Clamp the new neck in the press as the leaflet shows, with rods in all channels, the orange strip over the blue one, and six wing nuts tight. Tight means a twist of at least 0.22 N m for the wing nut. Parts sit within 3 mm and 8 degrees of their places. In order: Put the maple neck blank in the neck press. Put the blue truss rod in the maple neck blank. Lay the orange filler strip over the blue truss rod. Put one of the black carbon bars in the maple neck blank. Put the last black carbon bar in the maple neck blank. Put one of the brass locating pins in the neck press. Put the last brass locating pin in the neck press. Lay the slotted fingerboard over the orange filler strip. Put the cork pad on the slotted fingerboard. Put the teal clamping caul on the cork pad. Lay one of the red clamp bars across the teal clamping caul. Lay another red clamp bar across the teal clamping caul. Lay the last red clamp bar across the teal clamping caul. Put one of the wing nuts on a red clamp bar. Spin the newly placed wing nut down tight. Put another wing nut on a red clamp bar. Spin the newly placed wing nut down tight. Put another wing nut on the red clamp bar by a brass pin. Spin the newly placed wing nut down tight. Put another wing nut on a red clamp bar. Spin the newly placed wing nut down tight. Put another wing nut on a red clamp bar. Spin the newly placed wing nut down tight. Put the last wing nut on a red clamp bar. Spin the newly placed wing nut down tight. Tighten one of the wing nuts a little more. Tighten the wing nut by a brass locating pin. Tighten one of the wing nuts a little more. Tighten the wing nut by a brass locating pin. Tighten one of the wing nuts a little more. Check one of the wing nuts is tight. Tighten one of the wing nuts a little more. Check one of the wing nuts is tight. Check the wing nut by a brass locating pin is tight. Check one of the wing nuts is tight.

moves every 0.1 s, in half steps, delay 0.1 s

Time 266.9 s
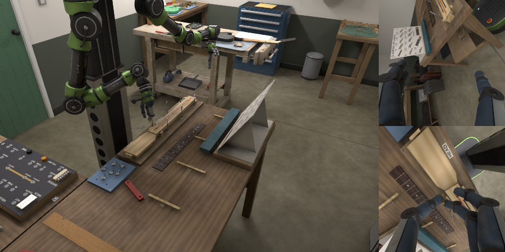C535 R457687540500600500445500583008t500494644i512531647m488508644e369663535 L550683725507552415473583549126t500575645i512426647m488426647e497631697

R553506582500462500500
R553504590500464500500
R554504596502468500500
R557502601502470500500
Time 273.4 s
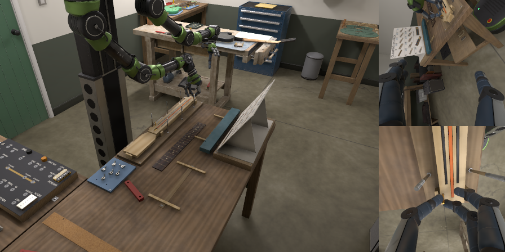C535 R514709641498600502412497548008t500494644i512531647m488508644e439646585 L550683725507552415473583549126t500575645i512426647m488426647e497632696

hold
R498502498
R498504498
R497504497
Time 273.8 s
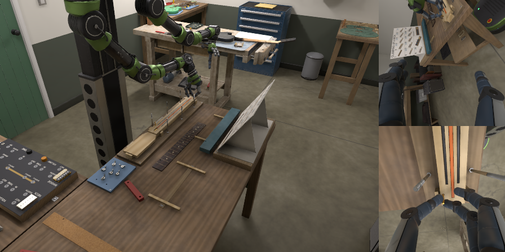C535 R514710641499600502412497548008t500494644i512531647m488508644e440646585 L550683725507552415473583549126t500575645i512426647m488426647e497632696

R496504499
R496506499
R496506499
R496506499
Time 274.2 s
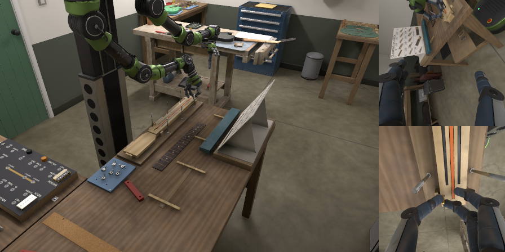C535 R514711641498600502412497548008t500494644i512531647m488508644e440646585 L550683725507552415473583549126t500575645i512426647m488426647e497632696

hold
R497502497
R497502497
R497504497
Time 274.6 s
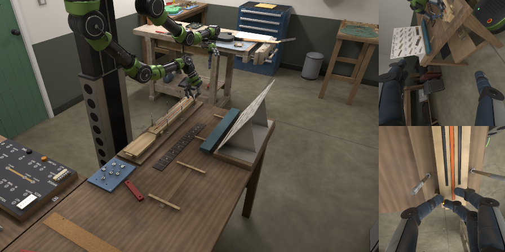C535 R514712641498600502412497548008t500494644i512531647m488508644e440646586 L550683725507552415473583549126t500575645i512426647m488426647e497632696

hold
R498502500
hold
hold
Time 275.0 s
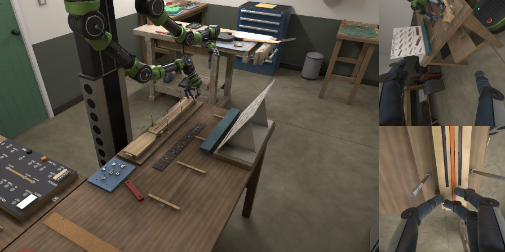C535 R514713641499600503412497548008t500494644i512531647m488508644e440646585 L550683725507552415473583549126t500575645i512426647m488426647e497632696

hold
Rt500496500m500503500
Rt500497499
hold
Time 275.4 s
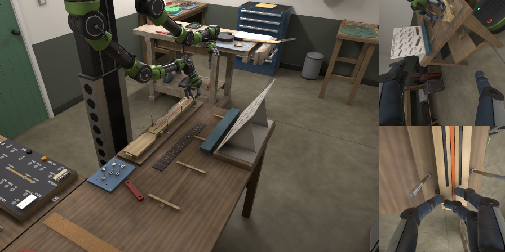C535 R514713641499600503412497548010t500493644i512531647m488509644e440646586 L550683725507552415473583549126t500575645i512426647m488426647e497632696

Rt500497500m500503500
Rt500494501m500503500
Rt500494502m500505501
Rt500493502m500504502
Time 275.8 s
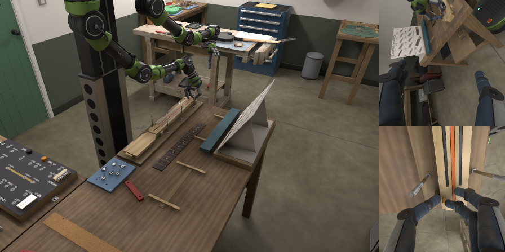C535 R514713641498600502412497548016t500488644i512531647m488512644e440646586 L550683725507552415473583549126t500575645i512426647m488426647e497632696

Rm500502501
Rm500501501
Rm500501501
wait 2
R497480497t500473499i500512499m500527499
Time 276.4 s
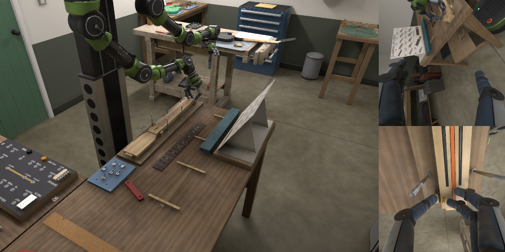C535 R514713641498600502412497548024t500483646i512531647m488516646e440646586 L550683725507552415473583549126t500575645i512426647m488426647e497632696

R497462497498498498500t500476499m500522500
R497436495497498497500t500477498m500522499
R496420491495498497500m500511498
R489408475m500506499
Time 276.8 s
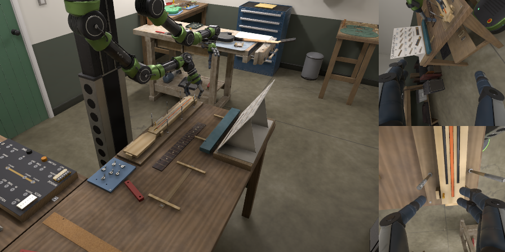C535 R514706641500600501412499547065t500459645i512542646m488539646e439646585 L550683725507552415473583549126t500575645i512426647m488426647e497632696

R482410455
R471430428
R466454408
R460476395
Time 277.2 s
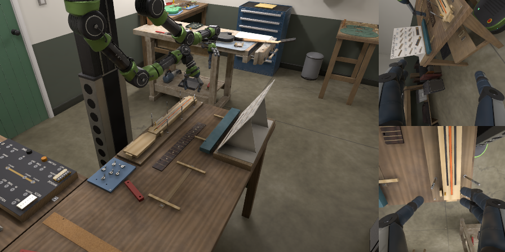C535 R511693633501600500412500547070t500456644i512543646m488543645e436650581 L550683726507552415473583549126t500575645i512426647m488426647e497632696

R462486389 L497498495
R462492387 L505500489505504497500
R464492387 L515504479511508496500
R464494387 L528508465518514494500
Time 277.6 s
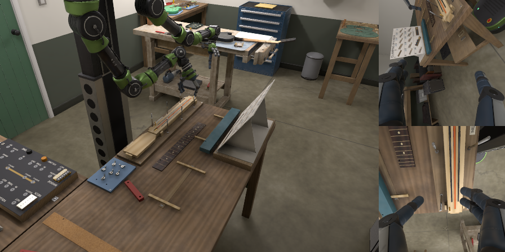C535 R505690614500600501412500547070t500456644i512543646m488543645e428658569 L550683725506553415474583550126t500575645i512426647m488426647e497632696

R469496386 L538510451525518491500
R473500385500502500500 L543510438529522488500
R477504384 L546510426531524489500
R482506383 L545510420532524487500
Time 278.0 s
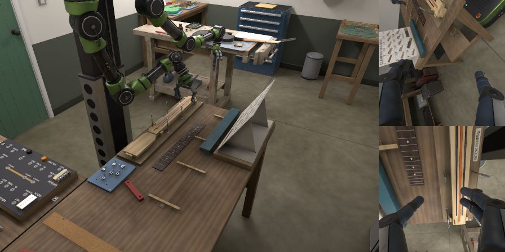C535 R501690595500600501412500547070t500456644i512543646m488543645e420664558 L557685717500564424484576564126t500575645i512426647m488426647e498638688

R484508383498502500500 L543510418532524487500
R488512382498504500500 L535508411532526485500
R488516382 L530504406532526485500
R490520383 L521502400530526484500
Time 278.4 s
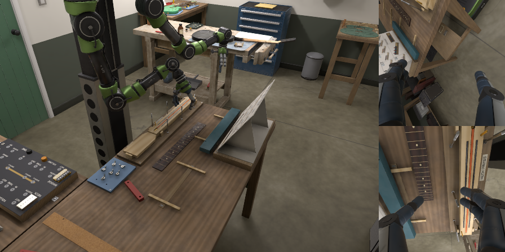C535 R499692576500600501413500549070t500456644i512543646m488543645e412666549 L564687703496578438500563578126t500575645i512426647m488426647e498646675

R487522384 L514498394530526484500
R485524386500502500500 L507496389528528484500
R481526387 L502492385528528484500
R478530390498502500500 L490490381528530484500
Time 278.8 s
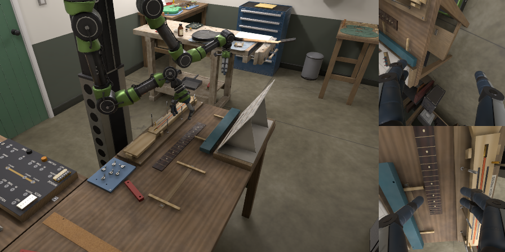C535 R497695556500600501413500550070t500456644i512543646m488543645e404667544 L567688686495588453517547587126t500575645i512426647m488426647e494654661

R475536394 L477488378528530486500
R476548400 L462486379525528487500
R478560409 L451486382524528487500
R482572428 L441486388523528489500
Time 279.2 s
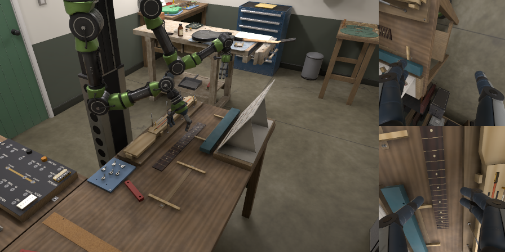C535 R494702539500600500413500550070t500456644i512543646m488543645e396668542 L564686666496595470536530589126t500575645i512426647m488426647e485661649

R485580449 L434486393521528490500
R488576471 L424486403520526492500
R491564484 L414486411518526494500
R495540493 L403484422518526494500
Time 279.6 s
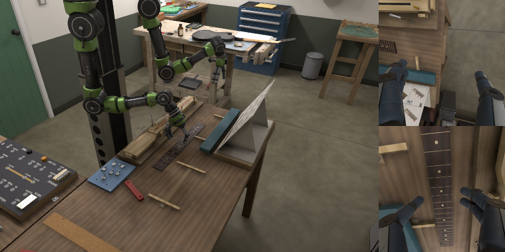C535 R492715530500600500413500550070t500456644i512543646m488543645e391667542 L553684649498599483551516585126t500575645i512426647m488426647e471665640

L397482431517524496500
L396480443517524496500
L400478453515522497500
L413480466513518499500
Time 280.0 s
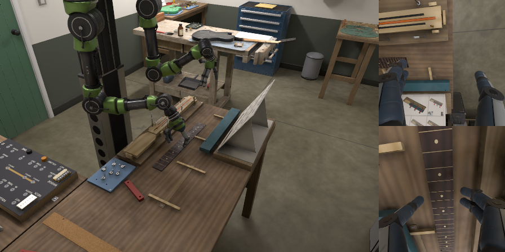C535 R492719530500600500413500550070t500456644i512543646m488543645e390667542 L537681638499600494563505578126t500575645i512426647m488426647e454668638

L431482478511514498500
L458488488
L479494495502504500500
hold
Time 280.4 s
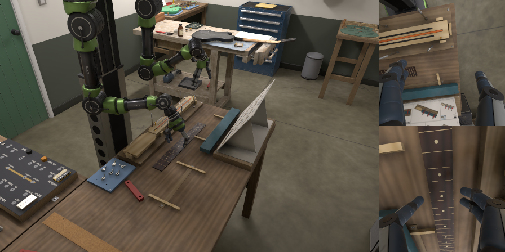C535 R492719530500600500413500550070t500456644i512543646m488543645e390667542 L526678634501600500569500573126t500575645i512426647m488426647e443667641

hold
hold
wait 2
R498500502
hold
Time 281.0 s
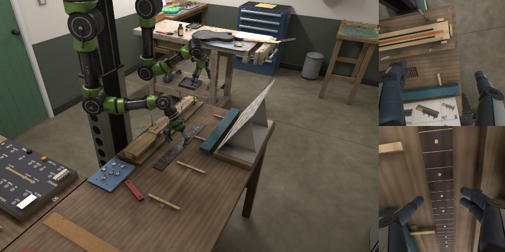C535 R492719530500600500413500550070t500456644i512543646m488543645e390667542 L526678634500600500569500573126t500575645i512426647m488426647e443667641

hold
R502506509
R505512513
R507518516
R506522512
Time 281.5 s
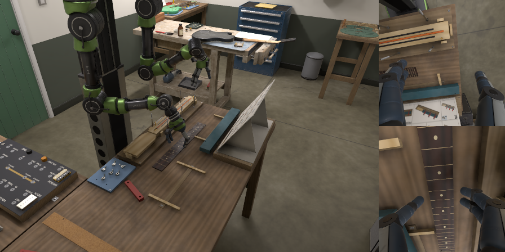C535 R492720531500600500413500550070t500456644i512543646m488543645e391667542 L526679634500600500569500573126t500575645i512426647m488426647e443667641

R505522507
R501522504
R500518502
R500512502
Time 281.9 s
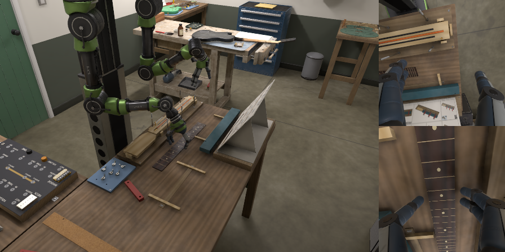C535 R493724532500600500413500550070t500456644i512543646m488543645e392667542 L526679634500600500569500573126t500575645i512426647m488426647e443667641

hold
R498502500
hold
R498500500500502500500
hold
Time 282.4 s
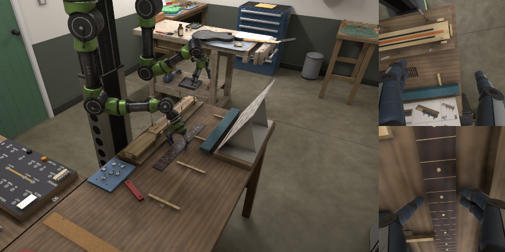C535 R493726532500600500413500550070t500456644i512543646m488543645e392667542 L526679634500600500569500573126t500575645i512426647m488426647e443667641

hold
hold
R498500502
R498504502
R498506502
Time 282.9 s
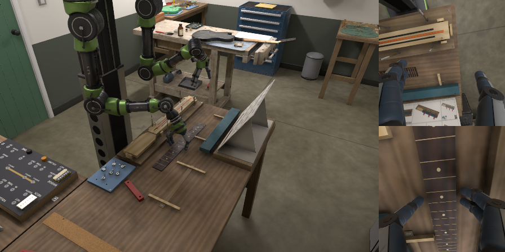C535 R493726532500600500414500551070t500456644i512543646m488543645e392667542 L526679634500600500569500573126t500575645i512426647m488426647e443667641

R498508500
hold
R498504500
R498502502i500499500
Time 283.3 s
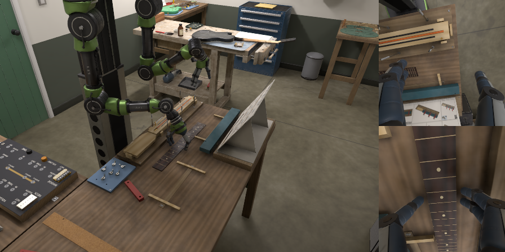C535 R494726532500600500414500551070t500456644i512544645m488543645e392667542 L526678634500600500569500573126t500575645i512426647m488426647e443667641

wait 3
Rt500505493i500494493m500495493
hold
R498500500t500505493i500495493m500495493
Rt500505493i500496493m500496493
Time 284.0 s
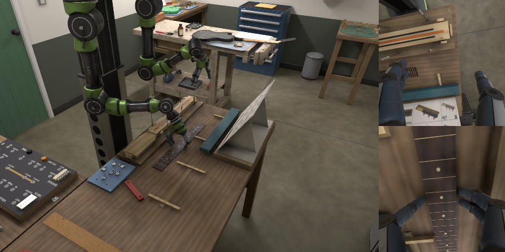C535 R493726532500600500414500551061t500460639i512538640m488538641e392667542 L526679634500600500569500573126t500575645i512426647m488426647e443667641

Rt500505493i500496493m500496493
Rt500505493i500496493m500496493
Rt500504496i500496496m500496496
Rt500505498i500495498m500495498
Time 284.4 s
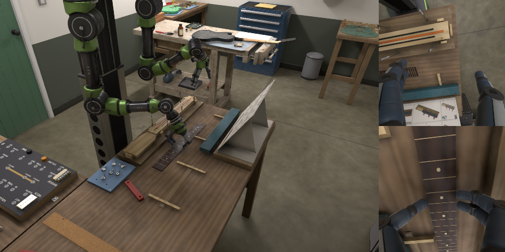C535 R493726532500600500414500551050t500466631i512533632m488533632e392667542 L526678634500600500569500573126t500575645i512426647m488426647e443667641

Rt500504500i500495500m500495500
Rt500505500i500495500m500495500
Rt500505500i500495500m500495500
Rt500505500i500495500m500495500
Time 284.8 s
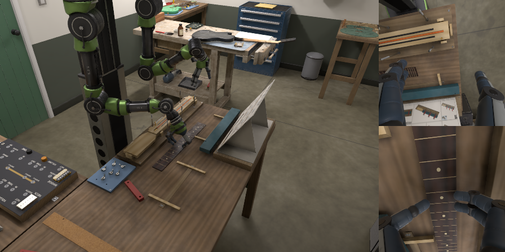C535 R494726532500600500414500551040t500471630i512528631m488528631e392667542 L526679634500600500569500573126t500575645i512426647m488426647e443667641

Rt500505500i500495500m500495500
Rt500505500i500495500m500495500
Rt500505500i500495500m500495500
Rt500505500i500495500m500495500
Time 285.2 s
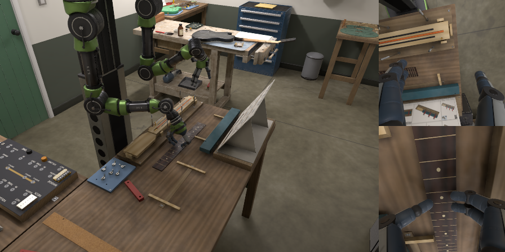C535 R493726532500600500414500551028t500477630i512522631m488522631e392667542 L526678634500600500569500573126t500575645i512426647m488426647e443667641

Rt500505500i500495500m500495500
Rt500505500i500495500m500495500
Rt500505500i500495500m500495500
Rt500505500i500495500m500495500
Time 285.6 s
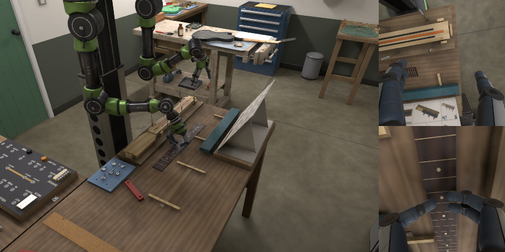C535 R494726532500600500414500551017t500483630i512517631m488517631e392667542 L526679634500600500569500573126t500575645i512426647m488426647e443667641

Rt500505500i500495500m500495500
Rt500505500i500495500m500495500
Rt500505500i500495500m500495500
Rt500505500i500495500m500495500
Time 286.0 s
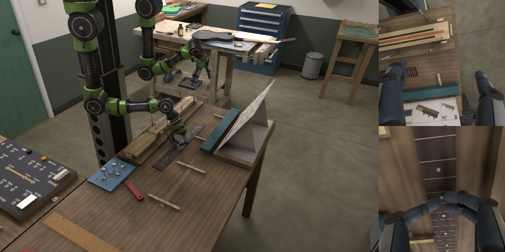C535 R493726532500600500414500551006t500488630i512511631m488511631e392667542 L526679634500600500569500573126t500575645i512426647m488426647e443667641

Rt500505500i500495500m500495500
R498500502t500502499i500499499m500498499
R498502502t500506496i500495497m500495497
Rt500510492i500492495m500492495
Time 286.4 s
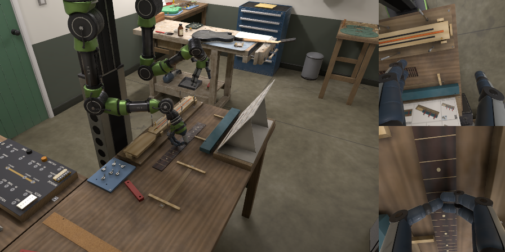C535 R494726532500600500414500551000t500494630i512506631m488506631e392667542 L526679634500600500569500573126t500575645i512426647m488426647e443667641

R498502500t500511492i500491495m500491495
R498502500t500509494
R498502500i500494497m500494497
R498502500i500494497m500494497
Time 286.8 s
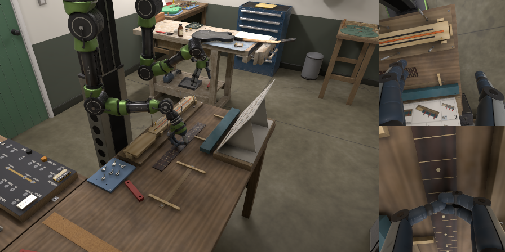C535 R493727532500600500414500551000t500498626i512503628m488503628e392667542 L526679634500600500569500573126t500575645i512426647m488426647e443667641

R498502502
R498502502
R498502502
R498502500
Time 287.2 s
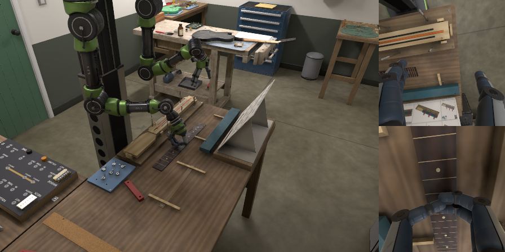C535 R493728532500600500414500551000t500498626i512503629m488503629e392667542 L526678634500600500569500573126t500575645i512426647m488426647e443667641

hold
hold
hold
hold
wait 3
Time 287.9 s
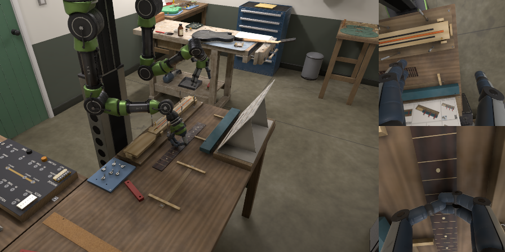C535 R493728532500600500414500551000t500498626i512503629m488503629e392667542 L526679634500600500569500573126t500575645i512426647m488426647e443667641

hold
R498488502
R496478501
R496470501
R498468500
R500470500
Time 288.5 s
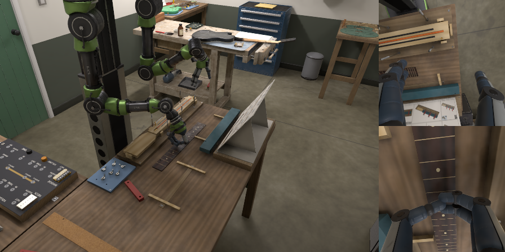C535 R493725532500600500414500551000t500498626i512503629m488503629e391667542 L526679634500600500569500573126t500575645i512426647m488426647e443667641

R500474498
R500482500
R498490500
hold
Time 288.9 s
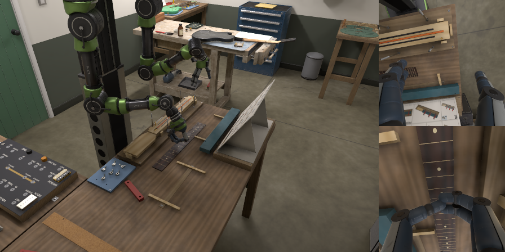C535 R493721532500600500414500551000t500498626i512503629m488503629e392667542 L526679634500600500569500573126t500575645i512426647m488426647e443667641

hold
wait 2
Rt500505498i500496499m500496499
Rt500492511i500509511m500509511
Rt500462523i500532522m500532522
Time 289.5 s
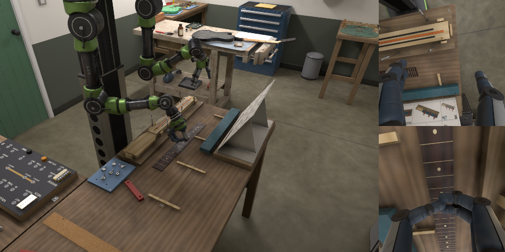C535 R493721532500600500414500551000t500498626i512503629m488503629e392667542 L526679634500600500569500573126t500575645i512426647m488426647e443667641

Rt500441520i500554519m500554519
Rt500437509i500553510m500553510
Rt500457498i500541499m500541499
Ri500525496m500525496
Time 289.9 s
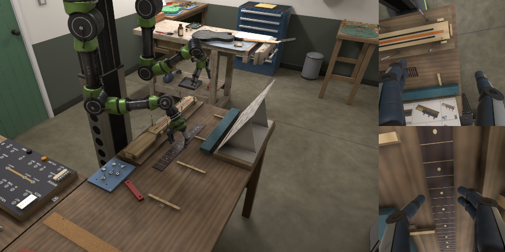C535 R493721532500600500414500551085t500447650i512548651m488548651e392667542 L526679634500600500569500573126t500575645i512426647m488426647e443667641

Rt500492497i500514496m500514496
Rt500497499
Rt500507500i500495499m500495499
R498502502t500512500i500489500m500489500
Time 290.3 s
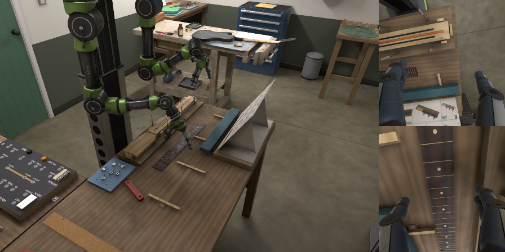C535 R493721532500600500414500551126t500425646i512573647m488573647e392667542 L526679634500600500569500573126t500575645i512426647m488426647e443667641

R498504502i500489500m500489500
R498506502t500510499i500490499m500490499
R500508502t500511499i500490499m500490499
R500508502502498500500t500511500i500489500m500489500
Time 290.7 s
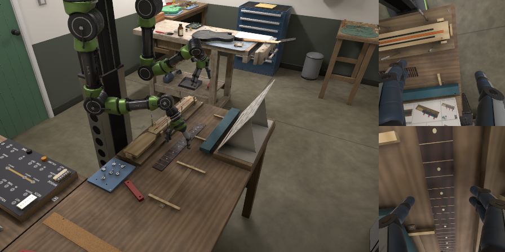C535 R493721532500600500414500551106t500438646i512561647m488561647e392667542 L526678634500600500569500573126t500575645i512426647m488426647e443667641

R498508500t500512500i500488500m500488500
R498506500t500513500i500488500m500488500
R498506500t500501500i500499500m500499500
R498506502t500508500i500494500m500494500
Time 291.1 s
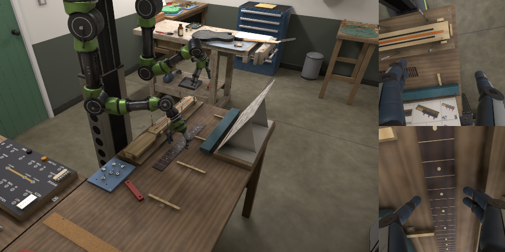C535 R493723532500600501413499550078t500452646i512547647m488547647e392667542 L526679634500600500569500573126t500575645i512426647m488426647e443667641

R498508502t500504500i500495500m500495500
R498508502t500509500i500493500m500493500
Rt500502500i500498500m500498500
Rt500506500i500496500m500496500
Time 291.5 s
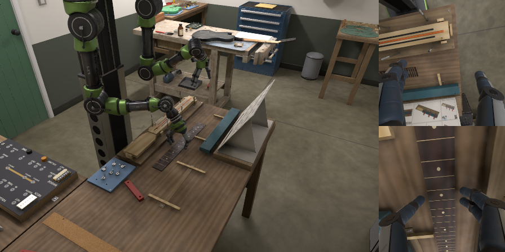C535 R493724532500600501413499550066t500458646i512542647m488542647e392667542 L526679634500600500569500573126t500575645i512426647m488426647e443667641

Rt500499500i500499500m500499500
R498500500
Rt500497500i500501500m500501500
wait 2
R500502502
R500504502
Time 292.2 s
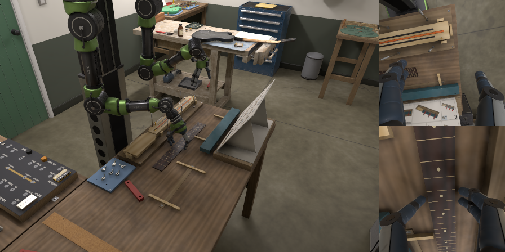C535 R493725532500600501413499550064t500459646i512540647m488540647e392667542 L526679634500600500569500573126t500575645i512426647m488426647e443667641

R498506502
R498504500
R498504500
hold
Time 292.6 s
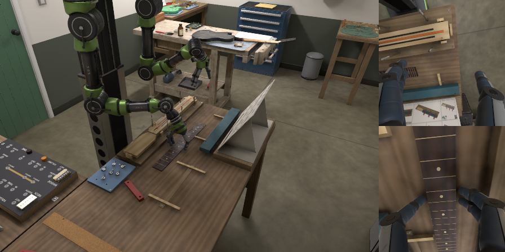C535 R494726533500600501413499550064t500459646i512540647m488540647e392667542 L526679634500600500569500573126t500575645i512426647m488426647e443667641

R498504500
hold
Rt500499500
hold
hold
R496502501t500505500i500495500m500495500
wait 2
Rt500505500i500495500m500495500
